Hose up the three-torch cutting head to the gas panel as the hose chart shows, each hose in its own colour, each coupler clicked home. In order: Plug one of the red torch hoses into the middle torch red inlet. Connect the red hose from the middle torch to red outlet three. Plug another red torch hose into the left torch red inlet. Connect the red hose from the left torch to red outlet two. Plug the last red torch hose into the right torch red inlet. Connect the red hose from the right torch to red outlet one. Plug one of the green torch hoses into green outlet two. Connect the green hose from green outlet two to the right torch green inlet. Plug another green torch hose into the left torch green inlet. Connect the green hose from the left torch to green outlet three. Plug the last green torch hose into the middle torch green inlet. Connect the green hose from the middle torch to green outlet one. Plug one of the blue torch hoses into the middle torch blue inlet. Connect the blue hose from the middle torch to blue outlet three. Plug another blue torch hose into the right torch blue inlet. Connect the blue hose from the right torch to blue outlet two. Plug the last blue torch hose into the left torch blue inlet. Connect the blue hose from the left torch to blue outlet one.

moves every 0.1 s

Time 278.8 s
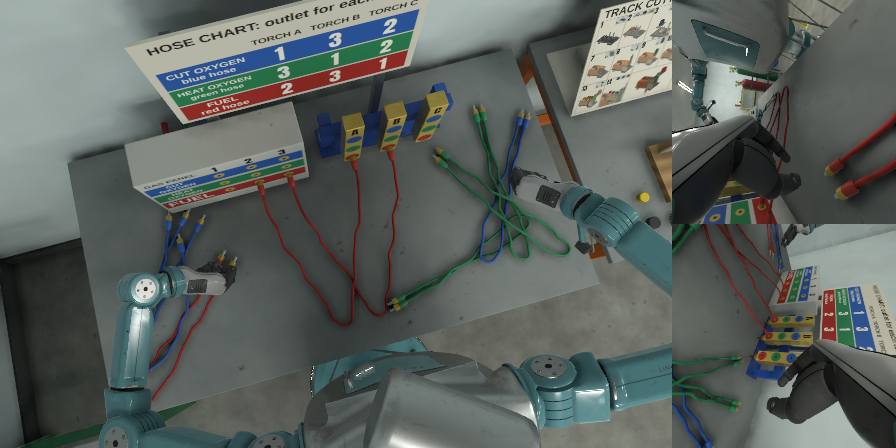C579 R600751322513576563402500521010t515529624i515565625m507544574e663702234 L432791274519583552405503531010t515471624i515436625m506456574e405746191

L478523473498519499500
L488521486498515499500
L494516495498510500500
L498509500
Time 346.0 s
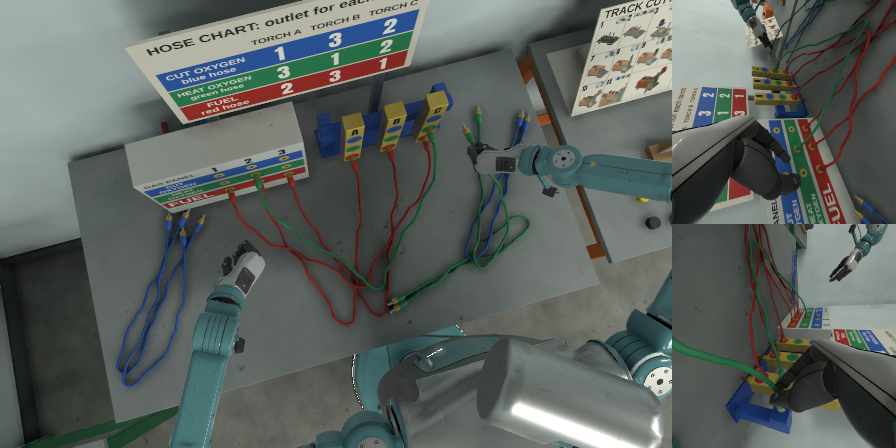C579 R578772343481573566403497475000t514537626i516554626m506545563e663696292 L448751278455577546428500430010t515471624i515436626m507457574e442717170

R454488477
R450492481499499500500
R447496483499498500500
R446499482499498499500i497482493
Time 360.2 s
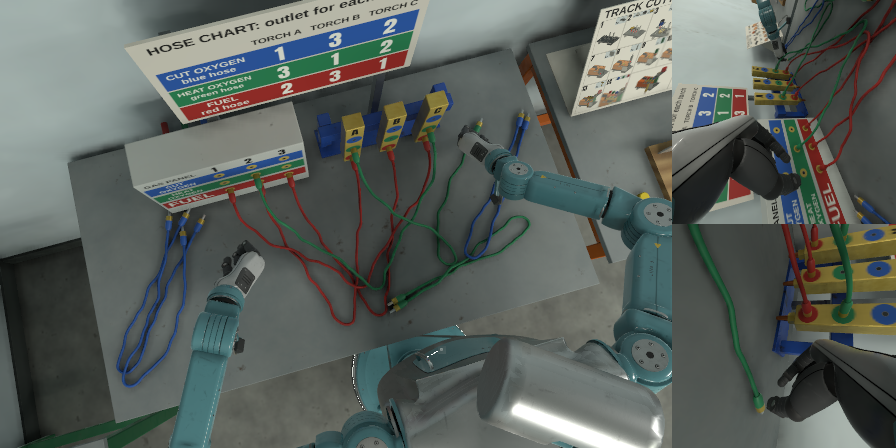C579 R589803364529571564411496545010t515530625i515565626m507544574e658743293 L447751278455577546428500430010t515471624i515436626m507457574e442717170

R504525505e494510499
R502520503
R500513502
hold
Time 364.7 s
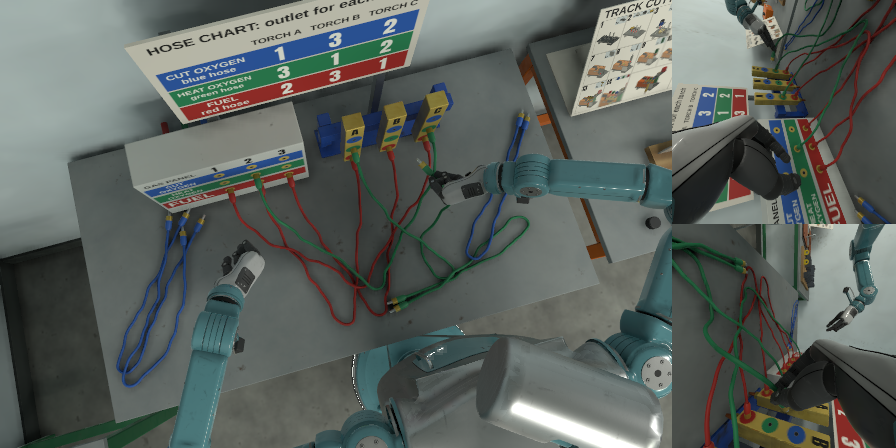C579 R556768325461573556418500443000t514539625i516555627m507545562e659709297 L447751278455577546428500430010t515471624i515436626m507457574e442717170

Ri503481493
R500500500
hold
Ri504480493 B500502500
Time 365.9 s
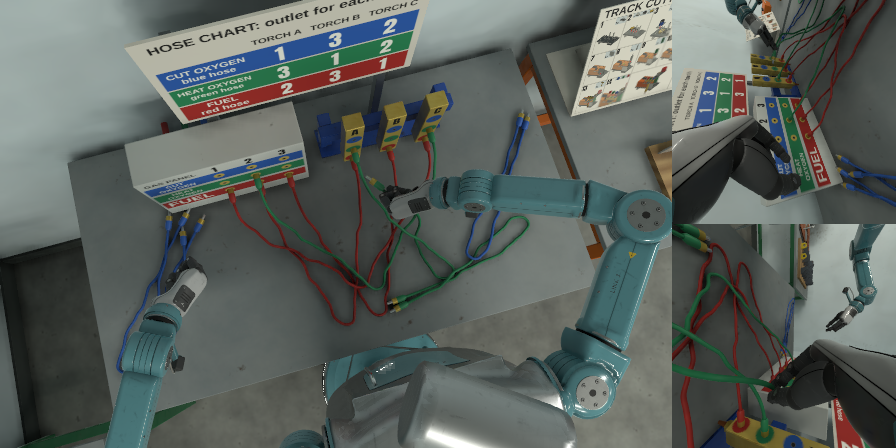C579 R524768316460573555418500442000t518538626i523553626m507545562e627709288 L416751269455577546429500430010t515471624i515436626m507457574e411717161

B499564501
B499561501
B500557501
B500550501
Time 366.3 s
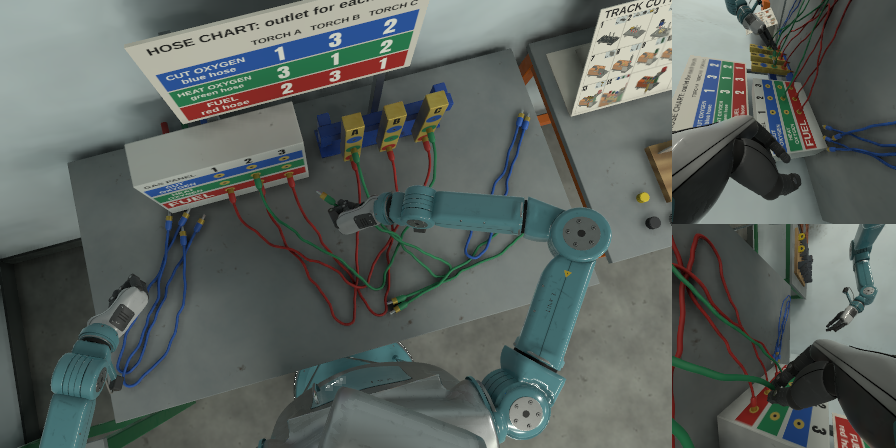C579 R497768308460573555419500442000t518538626i523553626m507545562e601709281 L389751260455577546429500430010t515471624i515436626m507457574e385717152

B500542501
B500532501
B500521501
B500509500
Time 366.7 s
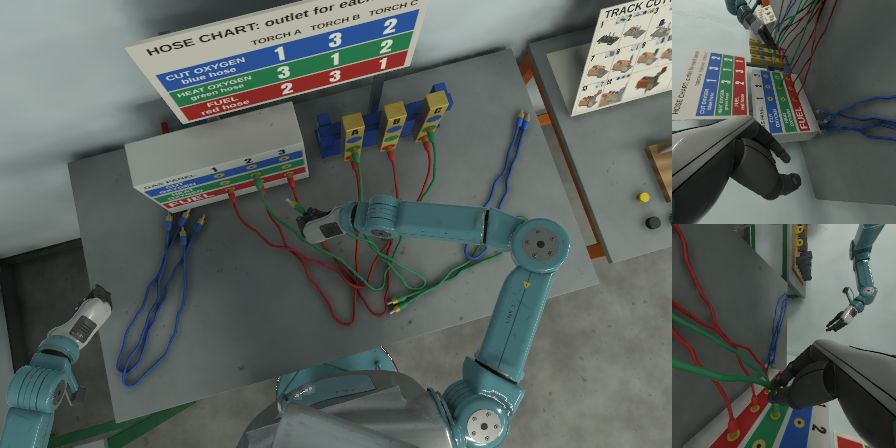C579 R482768304460573555419500442000t518538626i523553626m507545562e586709277 L374751256455577546429500430010t515471624i515436626m507457574e370717148

hold
hold
hold
hold
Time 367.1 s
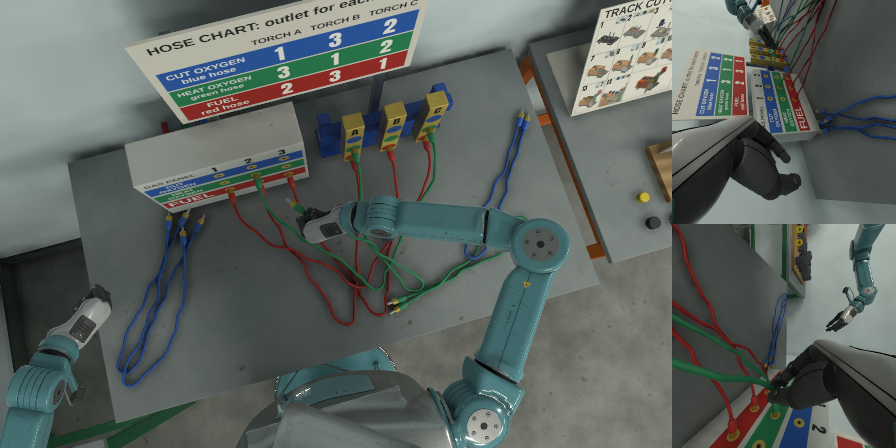C579 R483768304460573555419500442000t518538626i523553626m507545562e586709277 L375751256455577546429500430010t515471624i515436626m507457574e370717148

hold
hold
R492502499500498500500
R485503498500496500500
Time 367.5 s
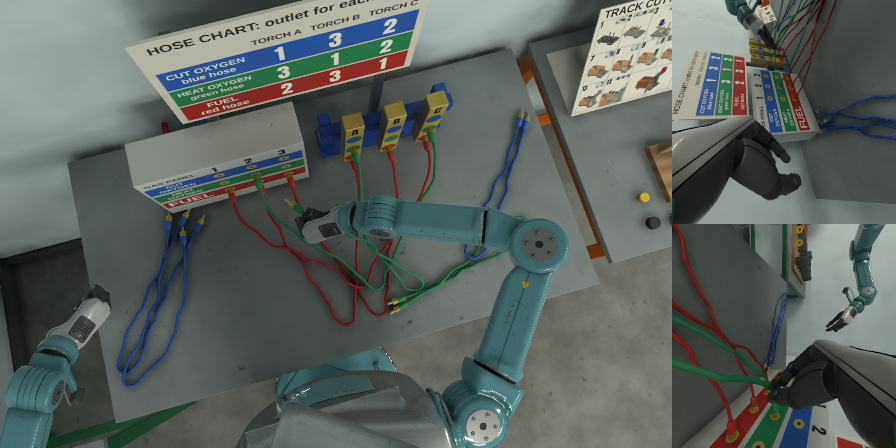C579 R481769304459573555419500441000t518538626i523553626m507545562e585709277 L375751256455577546429500430010t515471624i515436626m507457574e370717148

R487500499500500499500
R495497503499506499500
R496505511499512500500e487491503
R493516520498516499500e484508506
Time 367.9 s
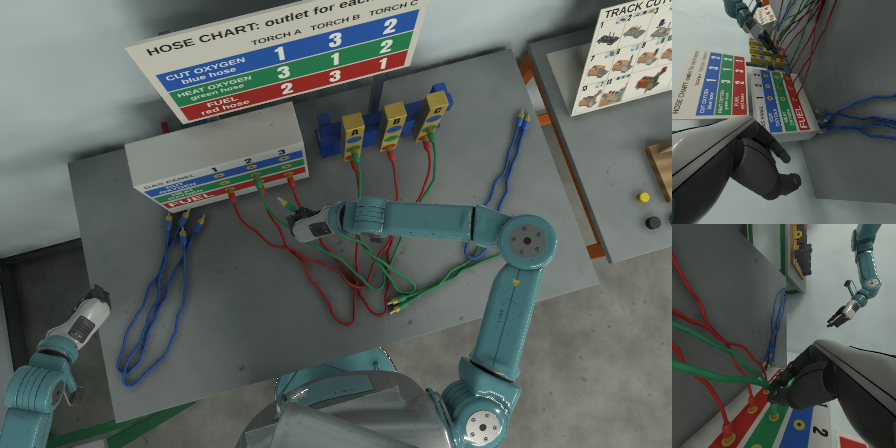C579 R478769305464574557415500447000t518538626i523553626m507545562e580707279 L375751256455577546429500430010t515471624i515436626m507457574e370717148

R490520524498518499500t499522492i496481492
R490517523499519500500t499525490i497478490
R493513519499515500500t500528488i498475488
R496510514499509500500t502530486i501472486
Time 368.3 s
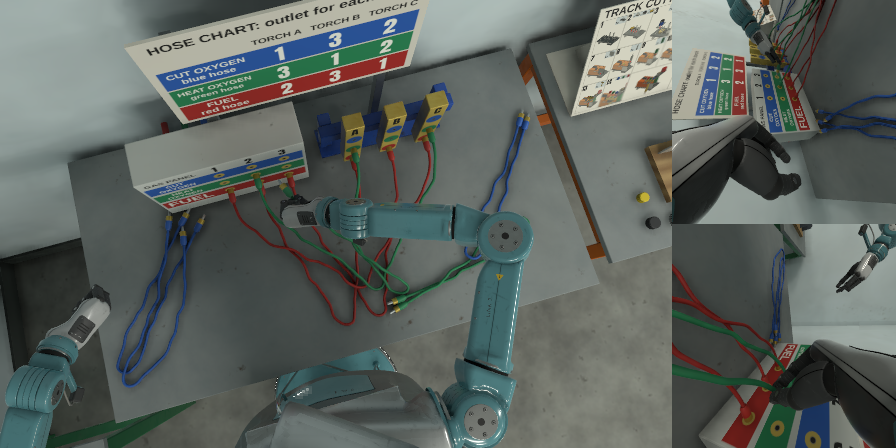C579 R475777315479576562405500468000t514539625i518555627m507545562e574717281 L375751256455577546429500430010t515471624i515436626m507457574e370717148

R498506509500504500500t504532485i504468484
R499505505t504525490i504474489
Rt503518494i503481493
hold
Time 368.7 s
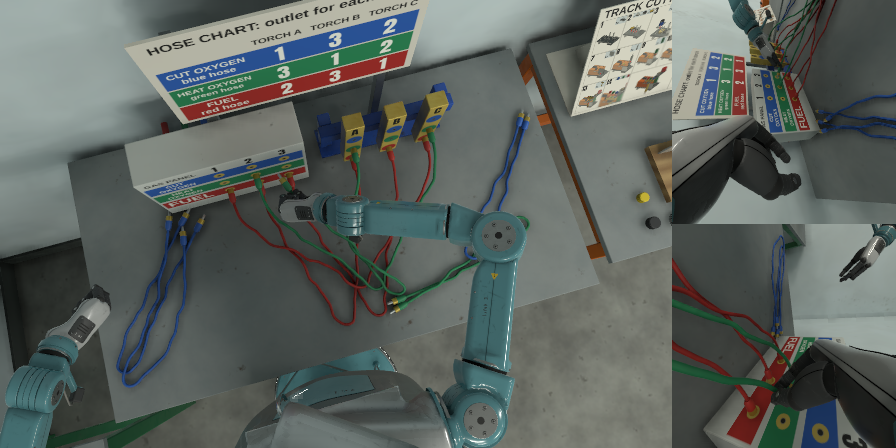C579 R474779317482576562404500472000t513539625i517554626m507545562e572719281 L375751256455577546429500430010t515471624i515436626m507457574e370717148

R500500500
hold
hold
hold
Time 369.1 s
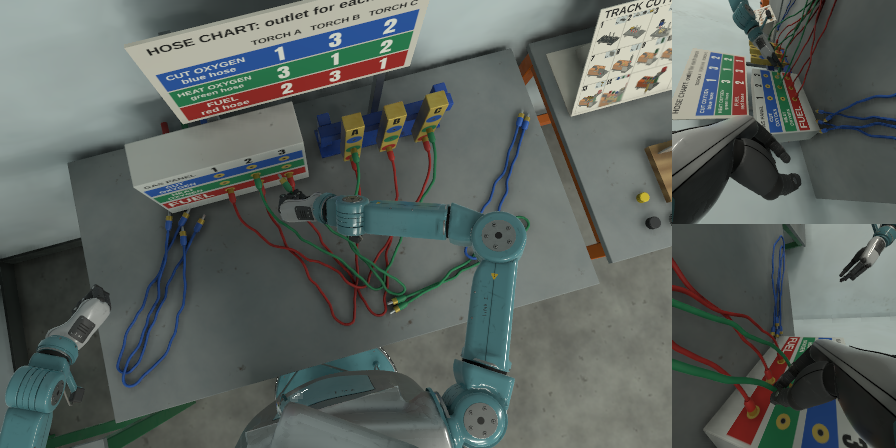C579 R474779317481576562404500471000t514539625i518555627m507545562e572719281 L375751256455577546429500430010t515471624i515436626m507457574e370717148

hold
R501500500
hold
hold
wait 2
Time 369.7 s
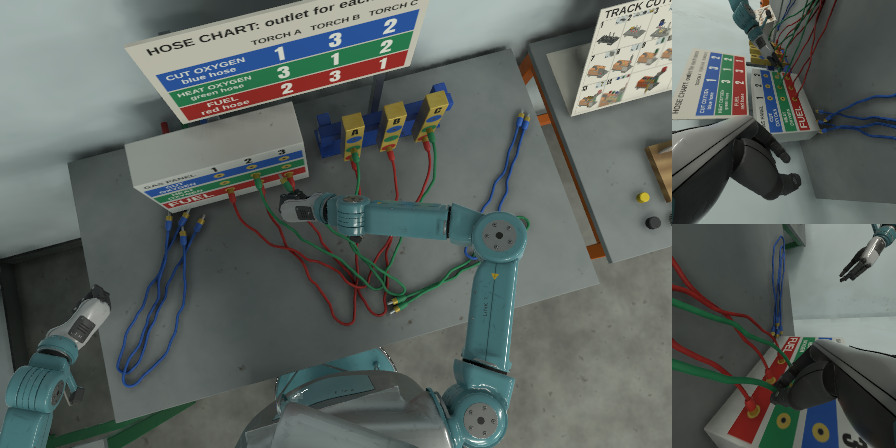C579 R474779317481576562404500471000t514539625i518555627m507545562e573719281 L375751256455577546429500430010t515471624i515436626m507457574e370717148

R499500501499503500500
R499499501499507500500
R499499501498511499500
R499500502498515499500
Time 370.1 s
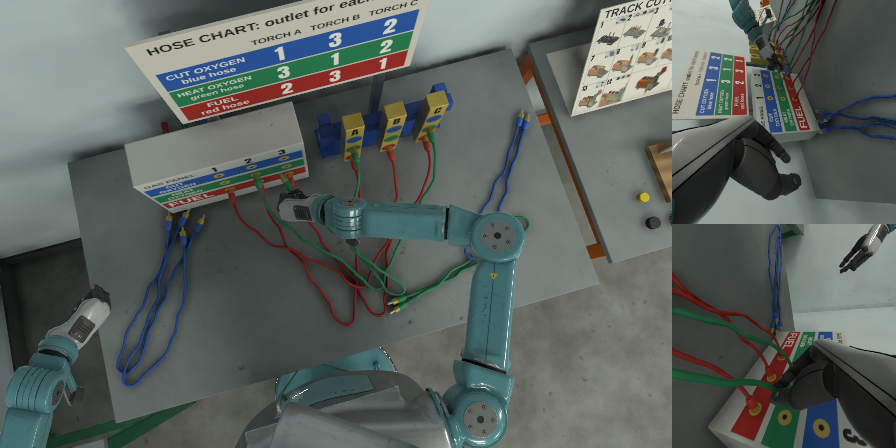C579 R474779318487577562402500480000t514539625i518555627m507545562e572721281 L375751256455577546429500430010t515471624i515436626m507457574e370717148

R498499502498517500500
R498499502498516500500
R499499501498512500500
R499500501499508500500
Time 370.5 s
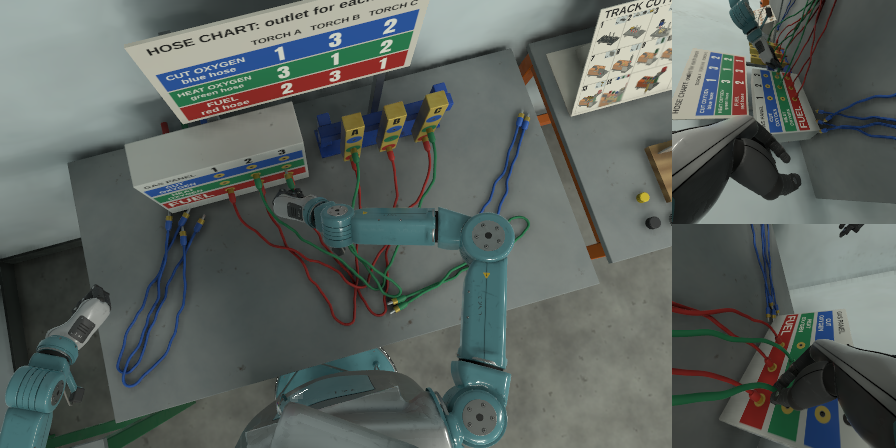C579 R474779319501579561400500502000t514539625i518555627m507545562e568725282 L375751256455577546429500430010t515471624i515436626m507457574e370717148

hold
hold
hold
hold
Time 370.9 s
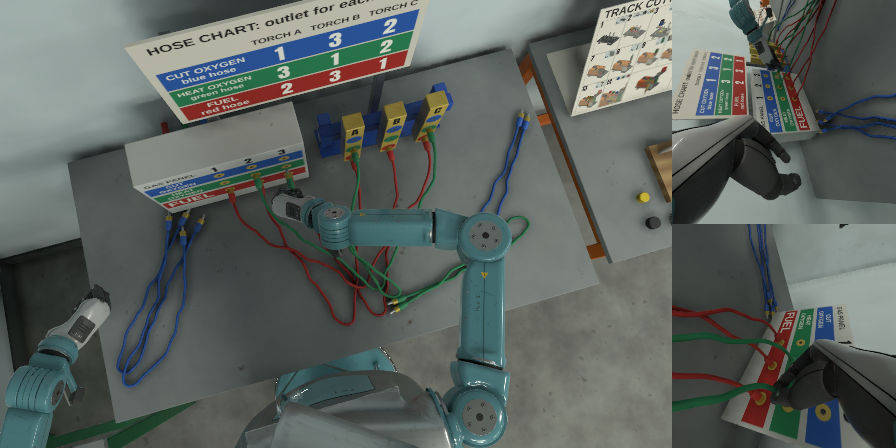C579 R474779319503579561400500505000t514539625i518555627m507545562e567725282 L375751256455577546429500430010t515471624i515436626m507457574e370717148

R501500501
R501500503
R501500505
R499499505
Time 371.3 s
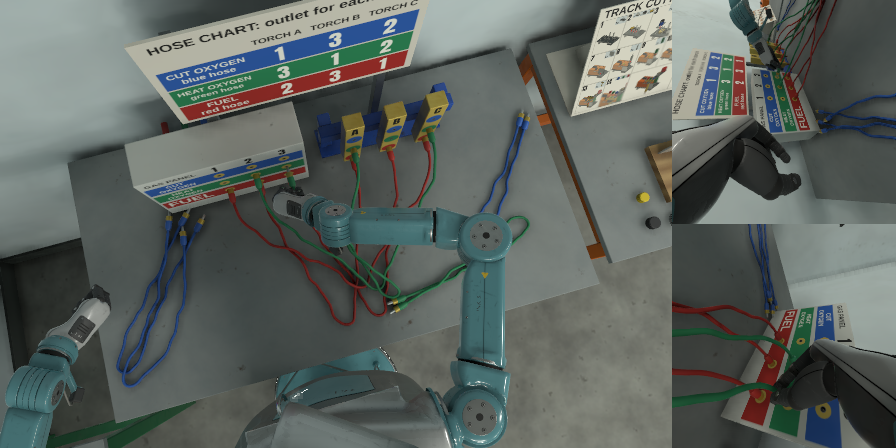C579 R475779320503579561400500505000t514539625i518555627m507545562e567725282 L375751256455577546429500430010t515471624i515436626m507457574e370717148

R498499506
R498500506
hold
R500500502t503522492i502478491
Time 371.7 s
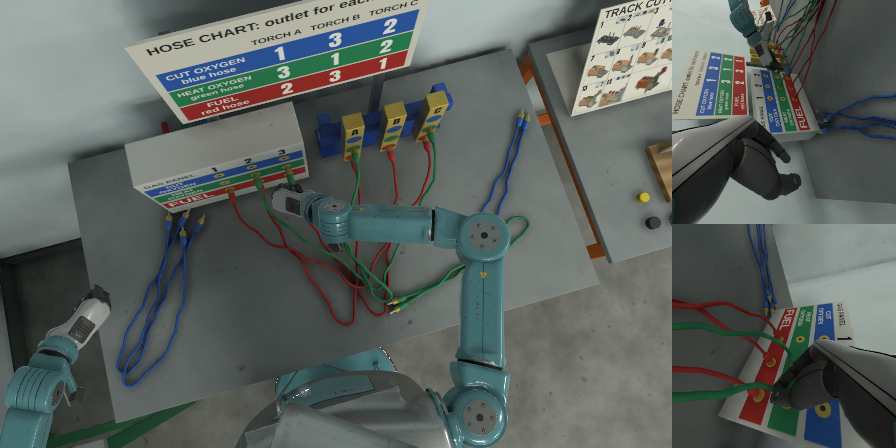C579 R474779321503579561400500505000t514539625i518555627m507545562e567725282 L375751256455577546429500430010t515471624i515436626m507457574e370717148

Rt503525490i503475489
R500500502500501500500t504528488i504472487
Rt505530486i505469485
Rt506533484i507466483
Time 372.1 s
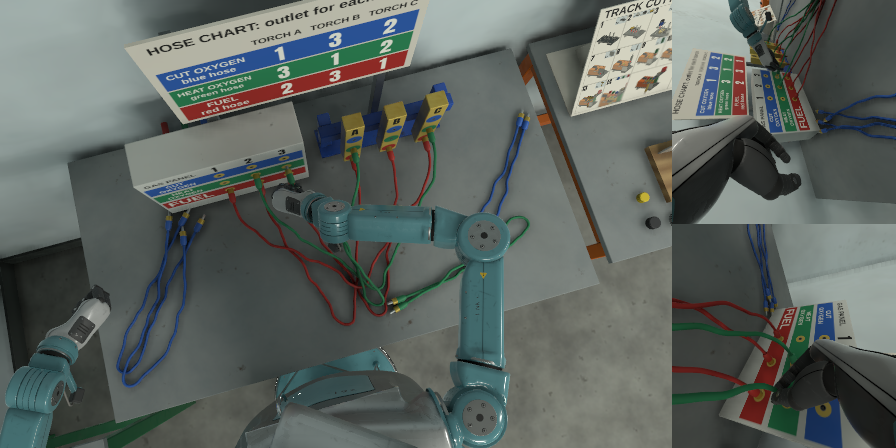C579 R474779321504580561400500505000t513540625i516555626m507545562e566725282 L375751256455577546429500430010t515471624i515436626m507457574e370717148

R499500502500502500500t506534483i507465482
R496500502501504500500
R495500504502505500500
R495500507
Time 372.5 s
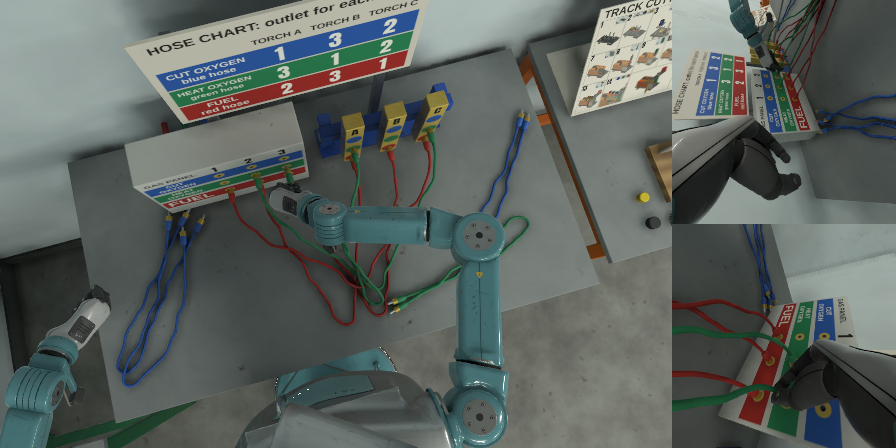C579 R473779322506579561400500510000t513540625i516554626m507545562e564726282 L375751256455577546429500430010t515471624i515436626m507457574e370717148

R496500510
R497500513e494496501
R498500514
R499500514
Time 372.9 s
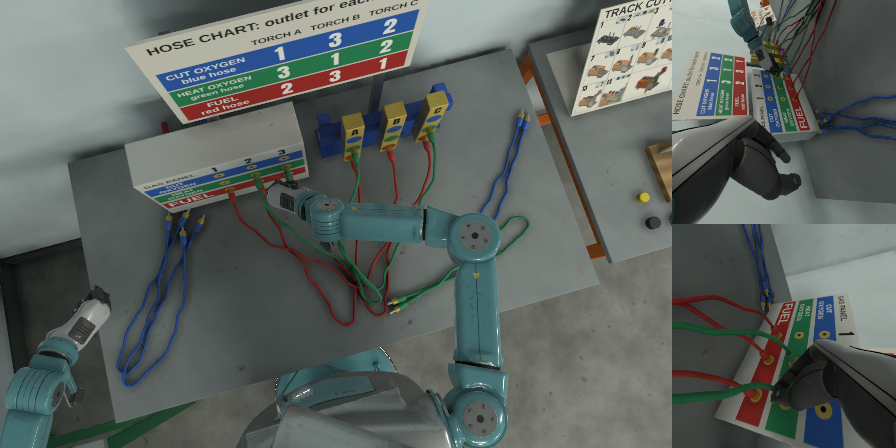C579 R472779324506579561401500510000t514540625i517553626m507545562e562725282 L375750255455576546429500430010t515471624i515436626m507457574e370717148

R501500507
R502500499
R502500496
hold
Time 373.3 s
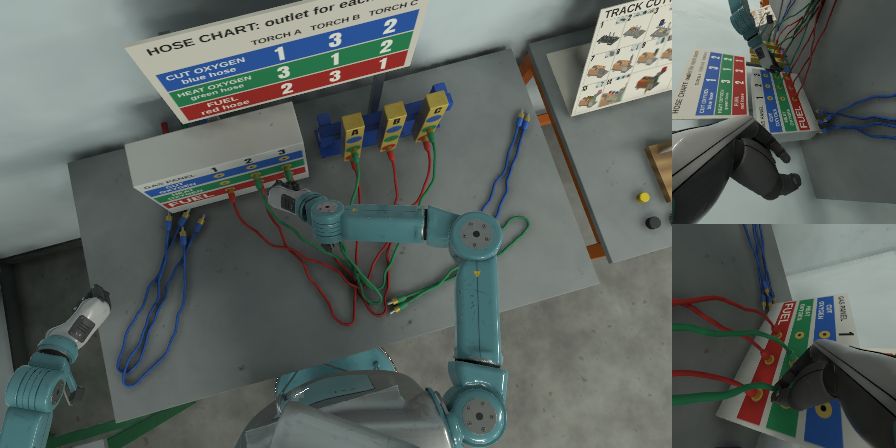C579 R472779323507579561401500511000t514540625i517553626m507545562e563726282 L375751256455577546429500430010t515471624i515436626m507457574e370718148

Rt505531485i506469484
R500499498t504524491i504476490
Rt503519493i503481492
Rt504524490i504476489
R500500497t504527488i505473487
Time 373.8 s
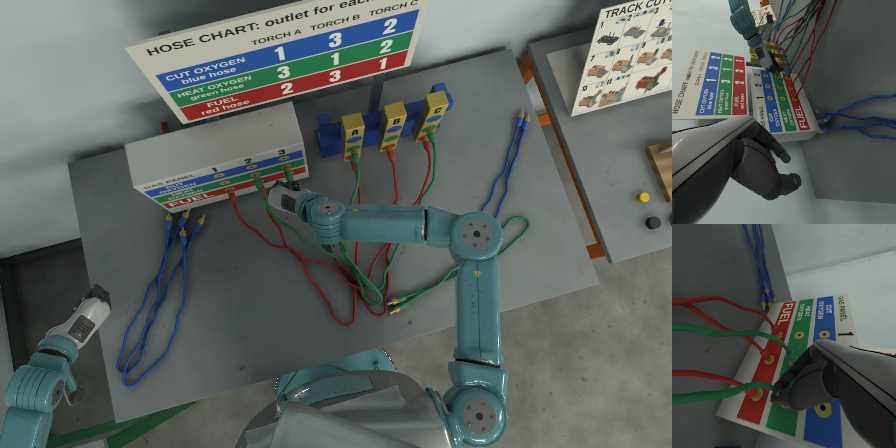C579 R473779323507579562401500511000t514540625i518554627m507545562e563726282 L375751256455577546429500430010t515471624i515436626m507457574e370718148

Rt504530486i504469485
R500500497t505532485i506467483
R500499497t506533484i507465482
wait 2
R499500499i507466482
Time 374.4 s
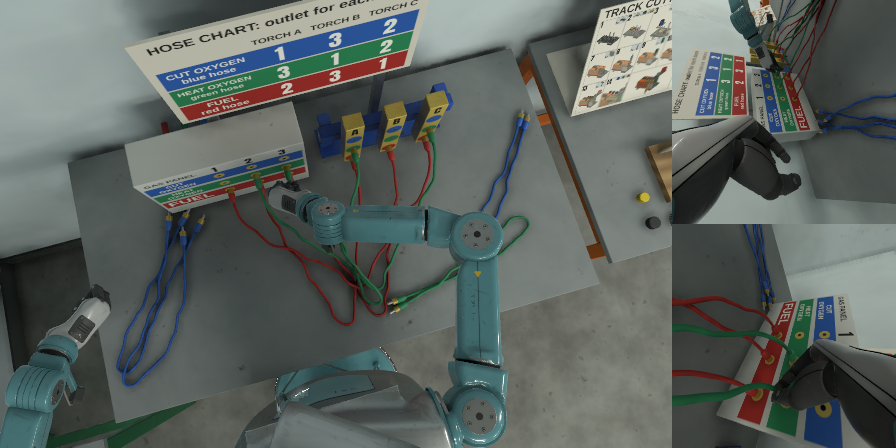C579 R473779323507578562401500511000t513541625i516554626m507545562e564726282 L375751256455577546429500430010t515471624i515436626m507457574e370718148

R499500500t504523489i504478490m500499503
R499500500t503504497i501495497m500498507
Rt502490499i499511500m500500508
Rt502489500i499511499m500501507
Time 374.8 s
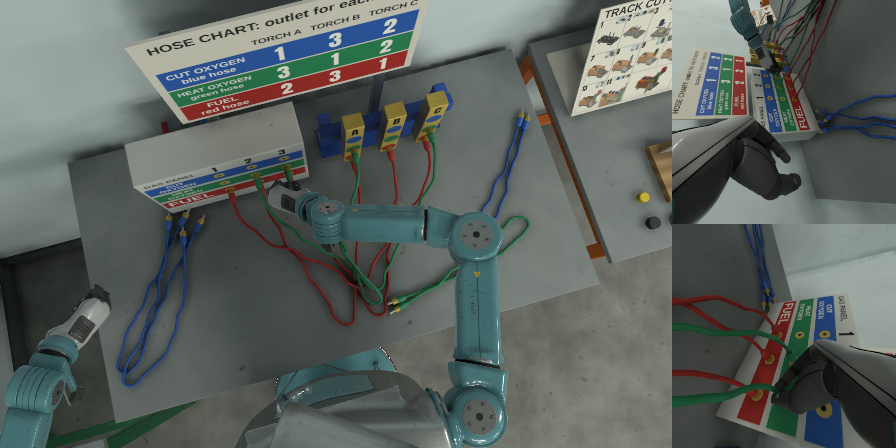C579 R472780323507579561401500511000t512538624i516557626m507543568e563726282 L375751256455577546429500430010t515471624i515436626m507457574e370718148

Rt503489500i498511499m500500502
Rt502492500i499505499m500500502
Rt500498500i499501500m499500502
Rt500501500i500498500
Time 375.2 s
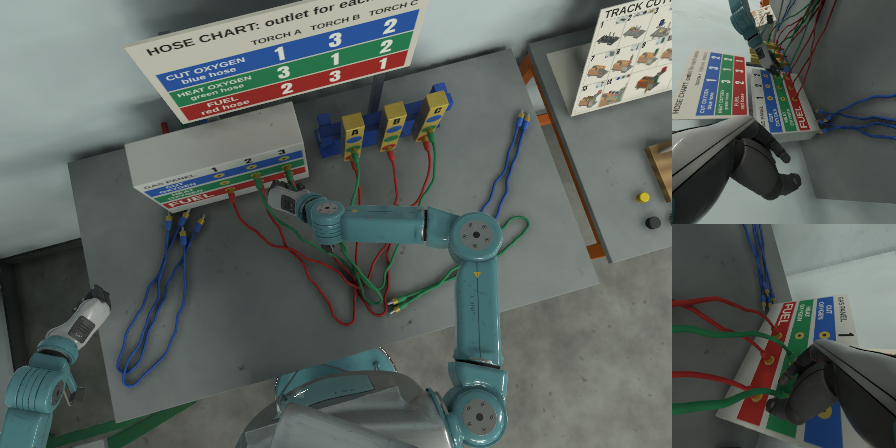C579 R472779323507579561401500511013t516527624i515566625m507544572e563726282 L375751256455577546429500430010t515471624i515436626m507457574e370718148

R499497501501499501500
R496493500502496504500t500502500m500500501
R494485498506492507500
R493476495510487511500m500499501
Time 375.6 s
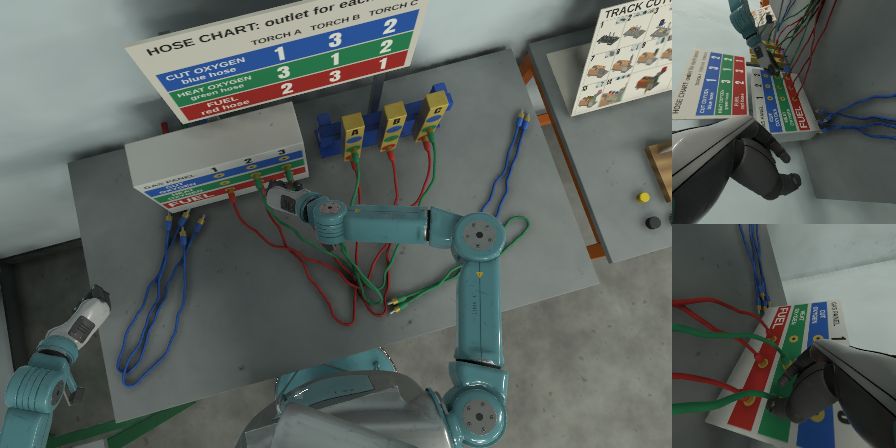C579 R470776323499576565400495505010t515529624i515564625m506544573e565726282 L375751256455577546429500430010t515471624i515436626m507457574e370718148

R498474490512483513500
R507482484513480513500
R515491479514479511500
R520495478514479510500
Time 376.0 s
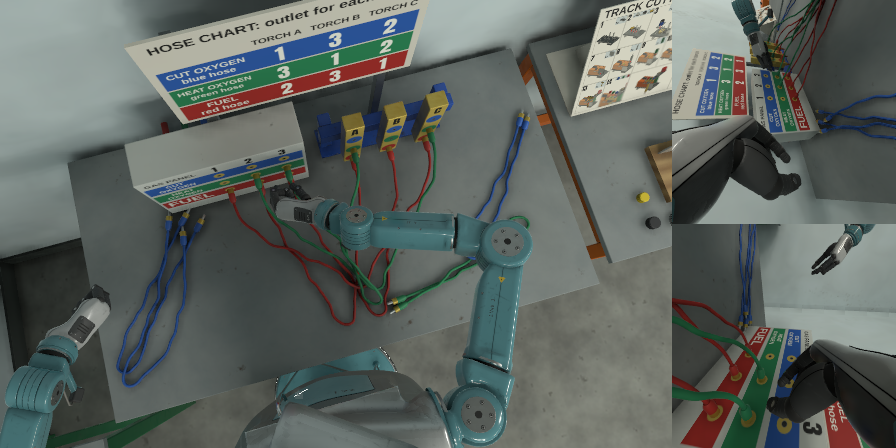C579 R471767317468560573405479475010t515529624i515564625m506543574e580730278 L375751256455577546429500430010t515471624i515436626m507457574e370718148

R523498477514478508500
R525501477513477507500
R527504475513477505500
R530506474512476503500
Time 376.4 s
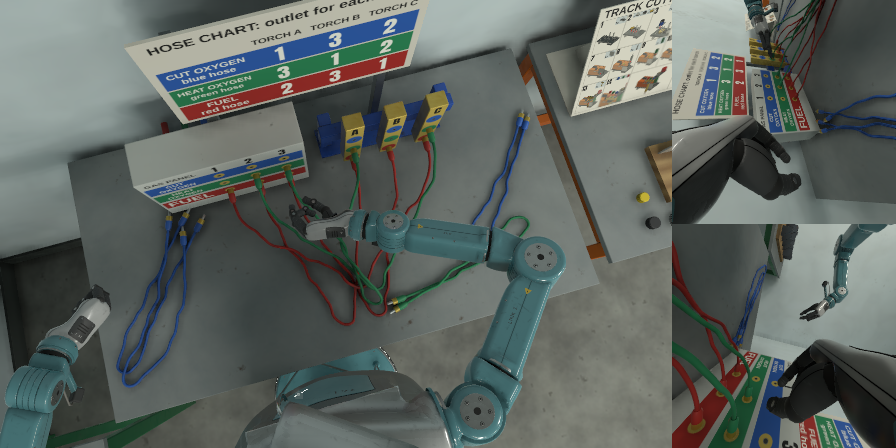C579 R480766307439541568421478442010t515529624i515564625m506543574e596733270 L375751256455577546429500430010t515471624i515436626m507457574e370718148

R532509472511476501500
R533511471511475499500
R534514471510475498500
R537516471509475496500
